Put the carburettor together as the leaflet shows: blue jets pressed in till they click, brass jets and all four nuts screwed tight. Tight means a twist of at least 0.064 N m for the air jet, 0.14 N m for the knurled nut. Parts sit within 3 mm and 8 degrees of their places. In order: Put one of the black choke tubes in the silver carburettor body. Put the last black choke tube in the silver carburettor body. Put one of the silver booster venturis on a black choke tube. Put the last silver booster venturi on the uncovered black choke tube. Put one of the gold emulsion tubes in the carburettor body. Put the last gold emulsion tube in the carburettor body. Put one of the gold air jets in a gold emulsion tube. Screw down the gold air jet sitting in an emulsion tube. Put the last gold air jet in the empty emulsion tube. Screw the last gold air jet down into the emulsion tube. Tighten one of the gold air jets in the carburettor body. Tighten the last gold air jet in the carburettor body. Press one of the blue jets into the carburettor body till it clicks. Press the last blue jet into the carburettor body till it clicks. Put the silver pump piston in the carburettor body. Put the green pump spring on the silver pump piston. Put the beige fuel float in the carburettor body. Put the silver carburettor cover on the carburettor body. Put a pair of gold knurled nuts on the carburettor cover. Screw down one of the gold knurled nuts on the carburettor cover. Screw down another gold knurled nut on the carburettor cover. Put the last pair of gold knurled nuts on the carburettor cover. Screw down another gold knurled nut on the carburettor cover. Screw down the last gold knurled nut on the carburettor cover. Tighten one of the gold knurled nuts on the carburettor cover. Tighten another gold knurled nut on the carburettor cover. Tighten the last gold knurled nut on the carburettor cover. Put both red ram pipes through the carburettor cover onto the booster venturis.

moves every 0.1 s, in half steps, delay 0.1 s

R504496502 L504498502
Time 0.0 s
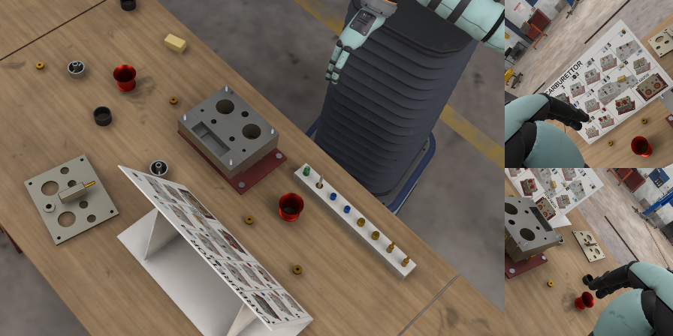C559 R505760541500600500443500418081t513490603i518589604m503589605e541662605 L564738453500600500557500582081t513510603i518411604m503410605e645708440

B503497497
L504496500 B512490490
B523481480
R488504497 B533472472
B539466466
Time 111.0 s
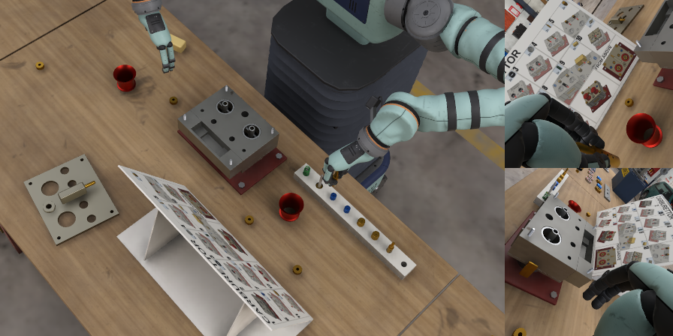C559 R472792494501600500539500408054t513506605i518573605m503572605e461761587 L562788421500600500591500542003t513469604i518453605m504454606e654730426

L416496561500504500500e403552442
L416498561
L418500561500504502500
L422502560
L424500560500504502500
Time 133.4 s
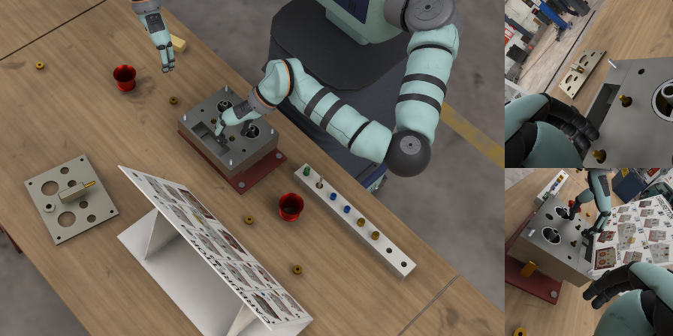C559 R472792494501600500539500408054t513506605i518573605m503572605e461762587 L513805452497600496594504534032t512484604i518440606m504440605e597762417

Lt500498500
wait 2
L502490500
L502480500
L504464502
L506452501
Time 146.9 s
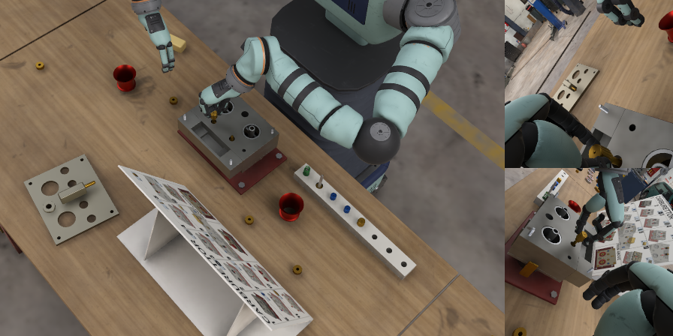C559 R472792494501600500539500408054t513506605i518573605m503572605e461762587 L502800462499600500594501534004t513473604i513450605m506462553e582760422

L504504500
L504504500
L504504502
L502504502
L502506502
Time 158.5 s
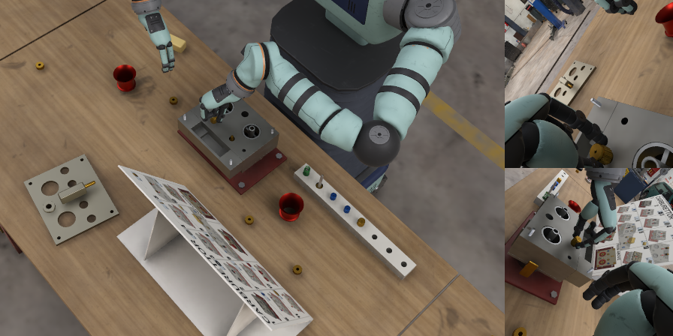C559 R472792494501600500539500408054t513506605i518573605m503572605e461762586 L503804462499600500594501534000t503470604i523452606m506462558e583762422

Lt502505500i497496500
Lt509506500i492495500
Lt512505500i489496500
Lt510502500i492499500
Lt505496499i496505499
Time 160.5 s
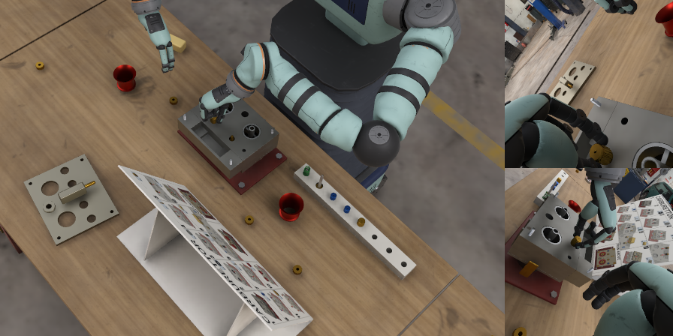C559 R472792494501600500539500408054t513506605i518573605m503572605e461762587 L503804462499600500594501534001t502471604i524451606m506462558e583762422

Lt506506500i494495500
L502498502t511506500i490495500
Lt511504500i490497500
Lt507498499i494502499
Lt504491498i499509498
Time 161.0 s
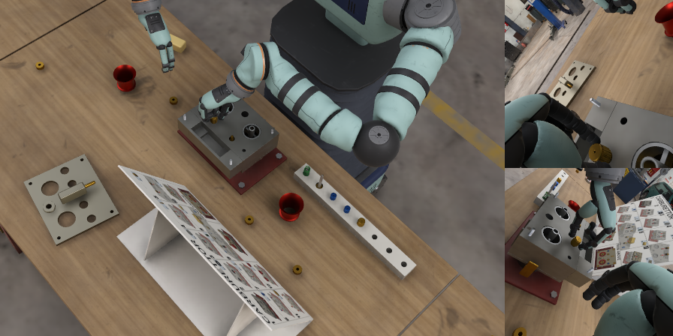C559 R472792494501600500539500408054t513506605i518573605m503572605e461762587 L503804462499600500594501534010t513476604i513446606m506462558e582762422

Lt501486497i501514497
Lt498488498i502513497
hold
Lt498489497
Lt499488497i503512496
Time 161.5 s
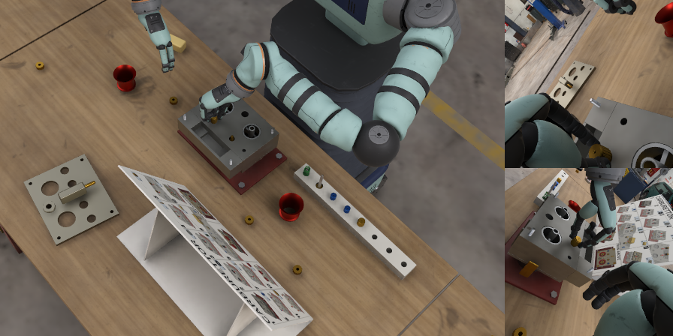C559 R472792494501600500539500408054t513506605i518573605m503572605e461762587 L503804463499600500594501534004t512473604i513450606m506462558e582762422

Lt498487496
Li503513496
Lt499486497i503513496
Li502514496
Lt501486497
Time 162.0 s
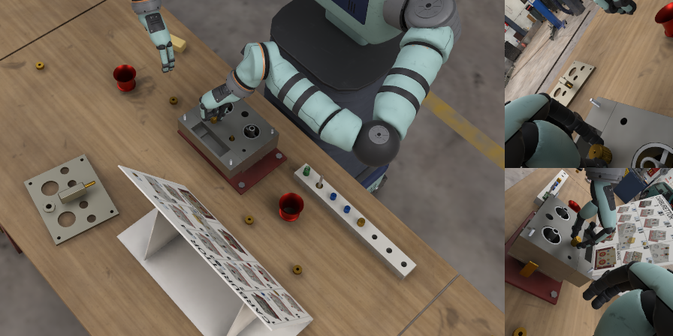C559 R472792494501600500539500408054t513506605i518573605m503572605e461762587 L503804462499600500594501534002t507471605i520451606m506462558e582762422

Lt497497499i502503499
Lt495500500i503500499
Lt495501500i504499499
Lt498503500i501497500
Lt504505500i497495500
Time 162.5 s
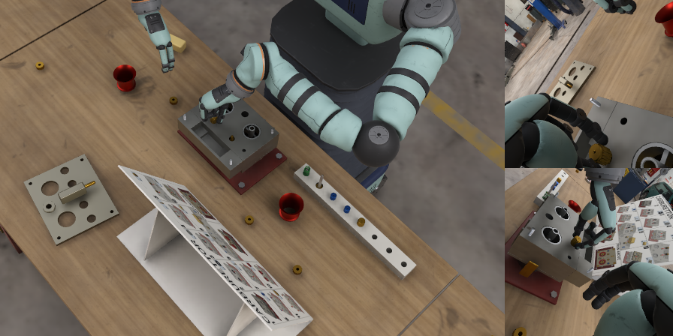C559 R472792494501600500539500408054t513506605i518573605m503572605e461762587 L503804462499600500594501534002t501471604i524451606m506462558e582762422

Lt509506500i491494500
Lt512505500i490496500
Lt509501499i493500499
Lt505494499i497507499
Lt502488497i501512497
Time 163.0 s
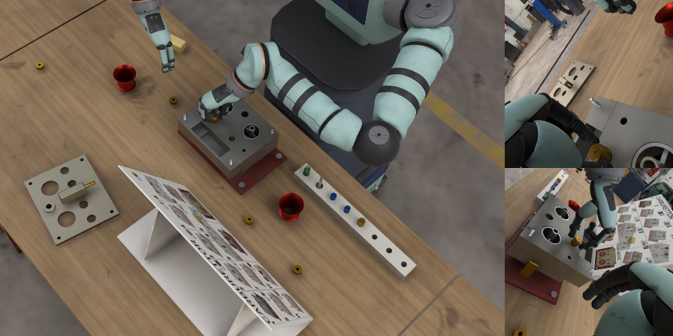C559 R472792494501600500539500408054t513506605i518573605m503572605e461762587 L503804462499600500594501534008t514475604i513448605m506462558e582762422

Lt501487497i502513497
Lt498489497i502512497
Lt498489497
Lt498488497i502512496
Lt498488497
Lt498487497i502513496
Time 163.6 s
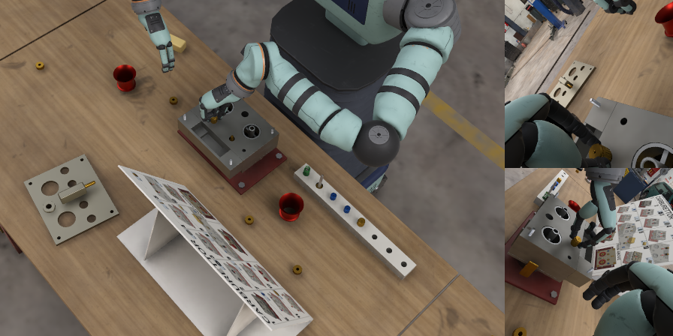C559 R472792494501600500539500408054t513506605i518573605m503572605e461762587 L503804462499600500594501534004t512473604i515450606m506462558e582762422

Lt499486497i502513496
Li502513496
Lt500486497
Li500513496
Lt496498499i503501499
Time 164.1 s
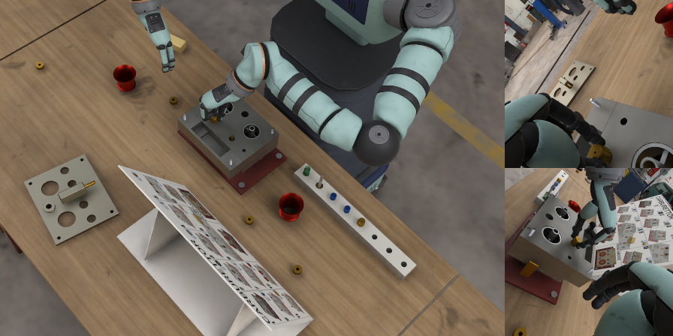C559 R472792494501600500539500408054t513506605i518573605m503572605e461762587 L503804463499600500594501534001t507471605i520452606m506462558e582762422

Lt495501499i505499499
Lt496502499i503498499
Lt501505500i499496500
Lt507506500i493494500
Lt511505500i489495500
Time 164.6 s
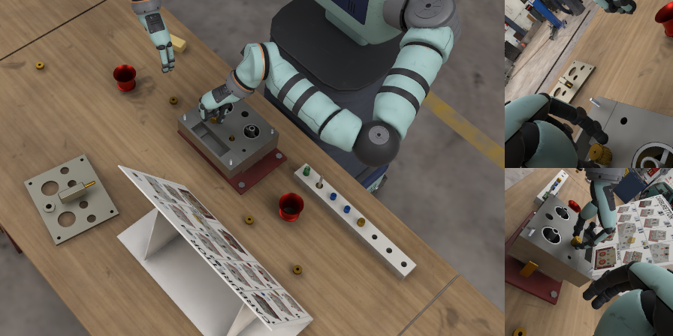C559 R472792494501600500539500408054t513506605i518573605m503572605e461762587 L503804462499600500594501534004t503473604i523450605m506462558e582762422

Lt510502500i491498500
Lt506497499i495504499
Lt503491498i500510498
Lt501487497i502514497
Lt498488498
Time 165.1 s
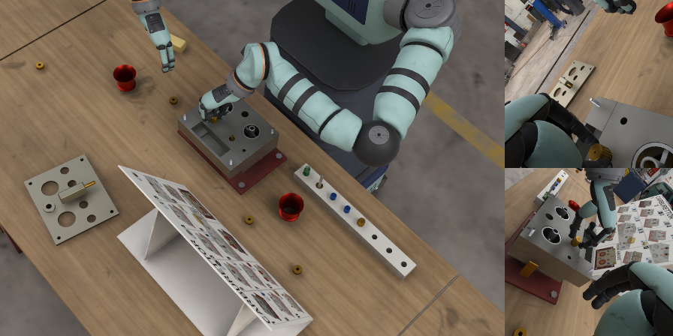C559 R472792494501600500539500408054t513506605i518573605m503572605e461762587 L503804462499600500594501534005t514473603i513449605m506462558e582762422

Li502512497
Li502512496
Lt498488497
Lt499487496i503513495
hold
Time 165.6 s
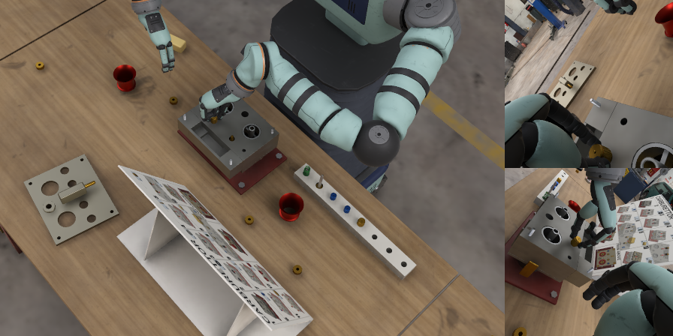C559 R472792494501600500539500408054t513506605i518573605m503572605e461762587 L503804462499600500594501534004t511472605i515450606m506462558e582762422

Lt499486497i502513496
Li501513496
Lt501486497
Lt497498499i503502499
Lt496501500i504499500
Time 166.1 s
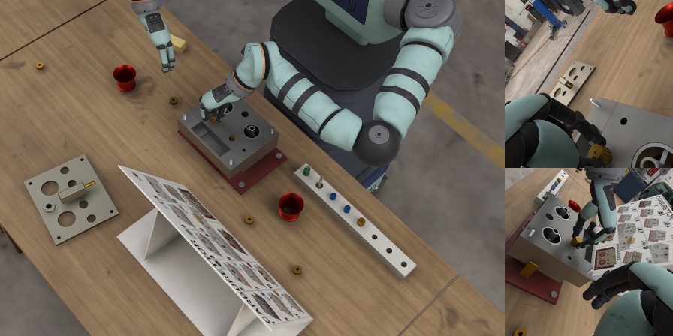C559 R472792494501600500539500408054t513506605i518573605m503572605e461762587 L503804462499600500594501534000t505470604i521453606m506462558e582762422

Lt496502500
Lt499504500i500497500
Lt505505500i495495500
Lt510506500i490494500
Lt511504500i490496500
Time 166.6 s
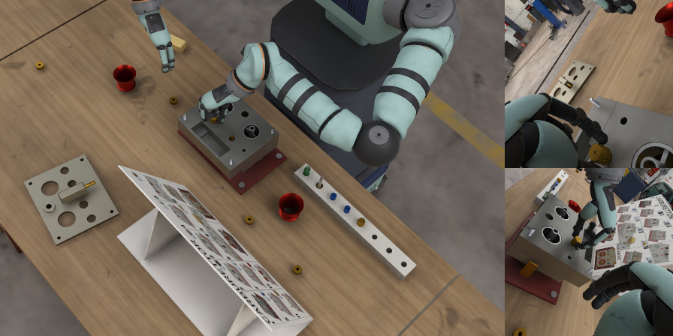C559 R472792494501600500539500408054t513506605i518573605m503572605e461762587 L503804462499600500594501534006t505474604i521449606m506462558e582762422

Lt508500499i494501499
Lt504493498i498508498
Lt501487497i501513497
Lt498487498i502513497
hold
